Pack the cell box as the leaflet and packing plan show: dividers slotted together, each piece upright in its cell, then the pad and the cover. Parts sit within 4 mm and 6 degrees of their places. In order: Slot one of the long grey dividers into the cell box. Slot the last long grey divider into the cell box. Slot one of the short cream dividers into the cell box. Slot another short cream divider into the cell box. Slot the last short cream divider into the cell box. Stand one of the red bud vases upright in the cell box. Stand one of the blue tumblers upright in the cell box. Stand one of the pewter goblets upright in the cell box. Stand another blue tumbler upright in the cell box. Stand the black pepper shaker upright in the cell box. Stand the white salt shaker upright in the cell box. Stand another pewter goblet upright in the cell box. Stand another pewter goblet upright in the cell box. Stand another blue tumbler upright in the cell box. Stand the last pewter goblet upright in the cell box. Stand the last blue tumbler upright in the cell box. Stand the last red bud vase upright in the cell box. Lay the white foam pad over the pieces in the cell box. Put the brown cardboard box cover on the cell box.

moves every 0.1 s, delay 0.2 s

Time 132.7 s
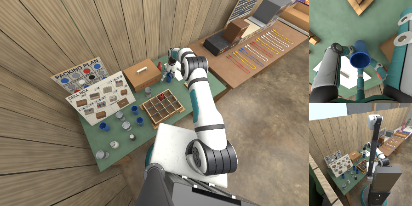C564 R538718427500600500453500588051t500466647i612464629m520527648r480527647l387464629e546600340

Ri494502505l506502505
Rt500514495i494502505l506502505
Ri494502504l506502505
Ri494502504l506502504
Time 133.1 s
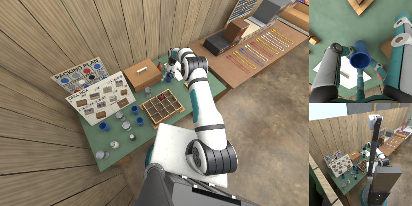C564 R538718427500600500453500588049t500467646i606466635m519526647r480526646l393466634e546600340

Ri494502504l506502504
Ri493502504r508492496
R501492498i493502504l505501503
R502485498
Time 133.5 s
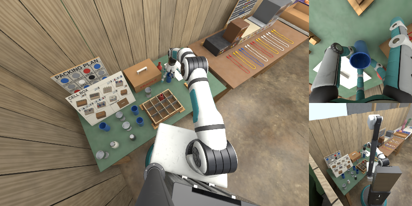C564 R538718427500600500453500588049t500467647i599468640m519526647r480526646l401468640e546600340

R502477499i495502502m492489495
R502470498r507491496l502501501
R501461496
R500455492
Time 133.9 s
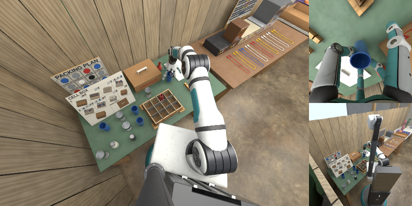C564 R538713426500600500453500588049t500467647i592470644m519526647r481526646l405469643e546596339

R497463479500499500500i499500501l502501501
R494477464499498499500
R494489455499497499500
R495494453500496500500l502500501
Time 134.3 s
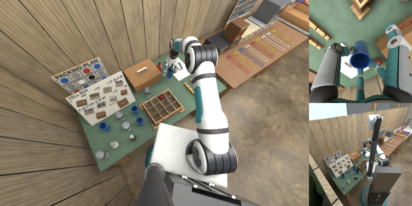C564 R537696420500600501452499588049t500467647i590471645m519526647r481526646l407470644e546576332

R495498453500496500500
R493499453499497500500
R492499453499497500500
R493498455500497500500
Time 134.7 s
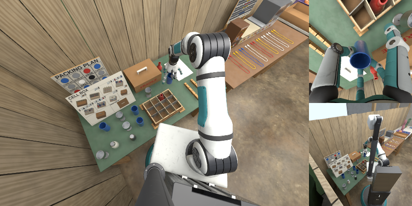C564 R535694403501600501448499585049t500467647i589471645m519526647r481526646l409470644e545564326

R495500461500497500500
R497503469499497500500
R499506482
R501508493
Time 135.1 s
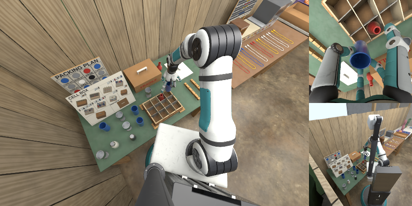C564 R531694385501600501444499583049t500467647i589471645m519526647r481526646l409470645e543554318

R501506498
R501501499r508492496
hold
hold
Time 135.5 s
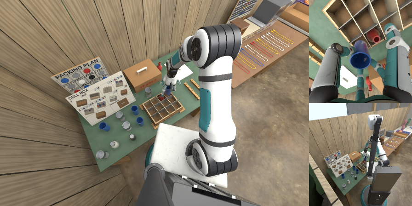C564 R531698380501600500443500582049t500467647i589471645m519526647r481526646l409470645e542554318

hold
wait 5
R500501498
R500503497
R500504497
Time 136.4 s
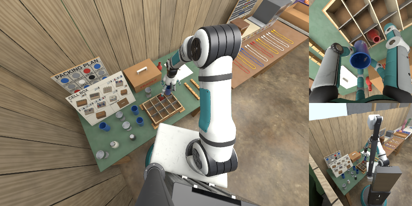C564 R531698380501600500443500582049t500467647i589471645m519526647r481526646l409470645e542554318

R501504498
R501504499
R500503500
R500503500
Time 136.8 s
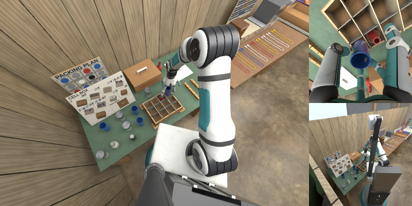C564 R531700380501600500443501582049t500467647i589471645m519526647r481526646l409470645e542556319

R501504499
R501505498
R501505498
R501504499
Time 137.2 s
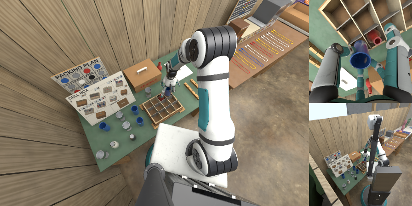C564 R531702380501600500443500582049t500467647i589471645m519526647r481526646l409470645e542557320

R501504499
R501504499
R500505499
R500504499
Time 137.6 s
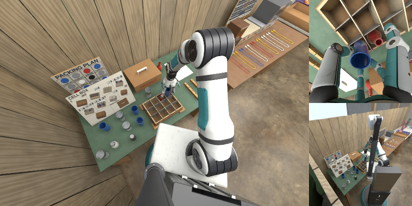C564 R531705380501600500443500582049t500467647i589471645m519526647r481526646l409470645e541559322

R500504498
R501504498
R501504499
R501504499
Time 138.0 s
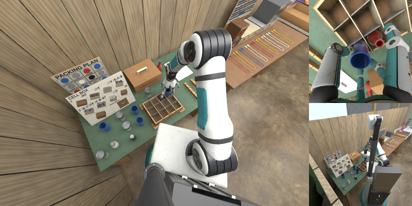C564 R531707380501600500443500582049t500467647i589471645m519526647r481526646l409470645e541560323

R501503499
R502503499
R502503499
R501504499
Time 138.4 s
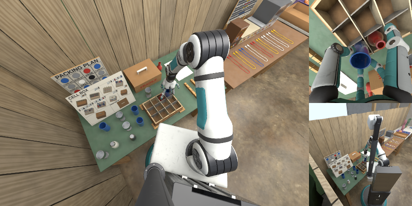C564 R531710380501600500443501582049t500467647i589471645m519526647r481526646l409470645e541562324

R500504499r509492496
R500504499
R501504499
R501504499
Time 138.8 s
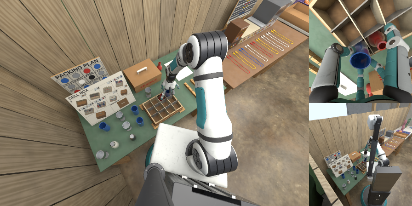C564 R531712380501600500443500582049t500467647i589471645m519526647r481526646l409470645e541563325

R501504498
R501504498
R500504499
R500503500
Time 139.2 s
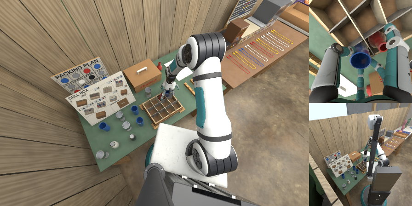C564 R531714380501600500443500582049t500468646i589471645m519526647r481527646l409470645e541565326

R501502499
hold
R500500498
R500500499
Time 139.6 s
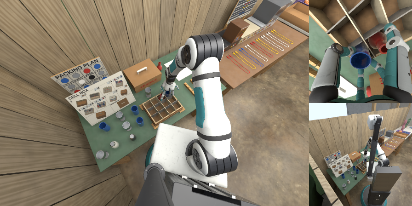C564 R531716380501600500443501582049t500468646i589471645m519526647r481527646l409470645e540567327

hold
hold
hold
hold
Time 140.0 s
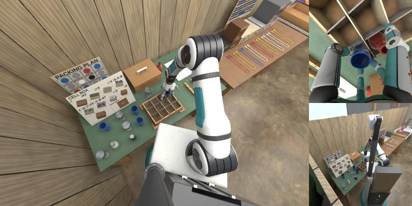C564 R531717380501600500443501582049t500468646i589471645m520526647r481527646l409470645e540567327

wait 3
R501500499t500512495m492491496r507492496
Rt500505498m496496498r503497498
Rt500499500m500500501r500501500
Rm500501500
Rm500501500r500501500
Rt500499500m500501499r500501500
Rt500498500m501501500r499502500
R500499499t500494500i504499498m504505500r496505500l496499498
Ri513496492l488496492
Ri515495491m502504500r497503500l487496492
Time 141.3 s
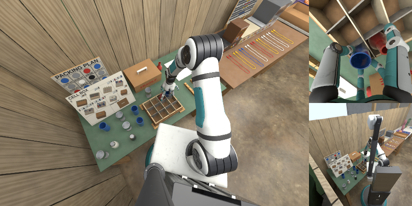C564 R531717380501600500443500582055t500464647i589471645m521528647r480529646l409470645e540567327

Rt500499500i515495490l487496491
Ri513496490l488496491
Ri509497493l491497493
Ri506498495
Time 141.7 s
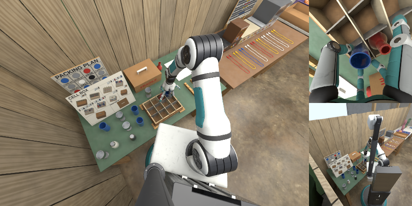C564 R531717380501600500443500582065t500460647i606466635m524532647r477533646l393465635e540567327

hold
Ri501500499l498500498
R501494499
R502487499
R501478499t500497500m502502500r498502500l497499497
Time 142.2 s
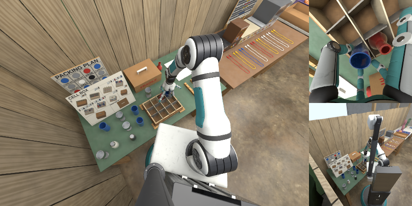C564 R531717380501600500443500582065t500460647i612464630m524532647r477533646l389464631e540567327

R497472498
R484473501500501501500
R468480505500502501500
R458489506500502500500
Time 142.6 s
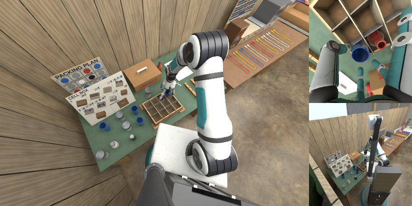C564 R530709380501600500443500582068t500458647i613464629m525534647r475534647l389464631e541561324

R455496505500502500500
R455500505500502500500
R456502505500502500500
R457502504500502501500
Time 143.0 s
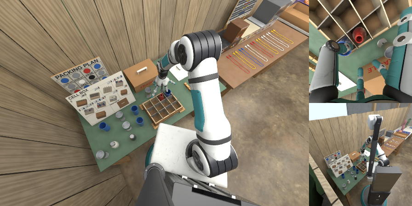C564 R512703383501600500446500584070t500457647i613464629m525534647r475535647l388464631e531562322

R458501504500502501500
R466505503
R478513502501501501500
R490517500
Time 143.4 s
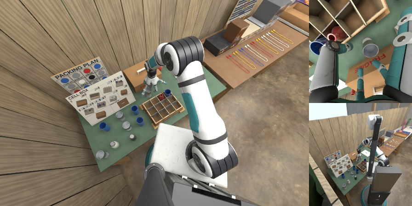C564 R495705385501600500448500585070t500457647i613464629m525534647r475535647l388464631e523567322

R497514499
R500508498500500500500
R501503498
hold
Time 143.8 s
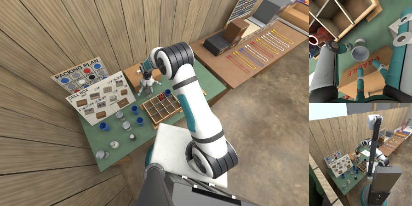C564 R489711386500600500449500586070t500457647i613464629m525534647r475535647l388464631e520573324

hold
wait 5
R501500499
R501505498
R501511497
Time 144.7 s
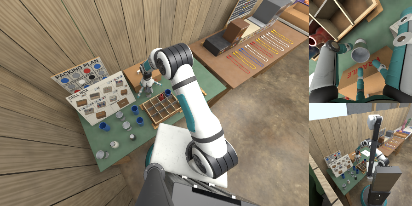C564 R489712386500600500449500586070t500457647i613464629m525534647r475535647l388464631e519573324

R500513497
R500510497
R501505498
hold
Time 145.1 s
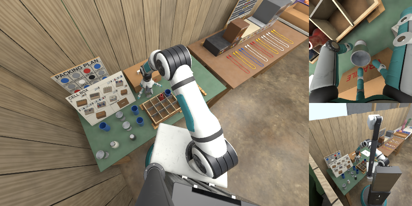C564 R489717385500600500449500586070t500457647i613464629m525534647r475535647l388464631e518577325

hold
Rt500502500m498498499r501499500l499499499
Rt500505500m496495500r503496500
Rt500505500m496495500
Rt500505500m497496500r503496500l499500499
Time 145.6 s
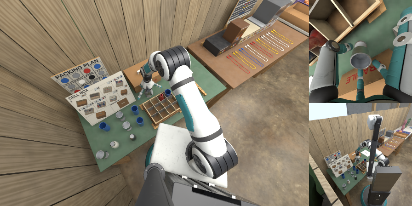C564 R489718385500600500449500586070t500457647i613464629m525534647r475535647l389464631e518577325

Rt500505500m496495500r503496500
Rt500505500m496495500r503496500
Rt500505500r503496500
Rt500505500m500500499r503496500
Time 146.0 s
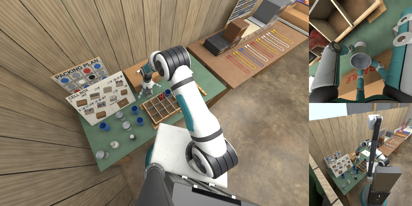C564 R489718385500600500449500586057t500463647i613464629m521529647r478530647l388464630e518577325

R501499498t500501500m498498499r500499500
Rt500506497i498500501m496494497r503496498l499500499
Rt500510495i494502505m492490496r506492496l502501502
Rt500514494m491488495r508490495l505502504
Ri494502505l507502506
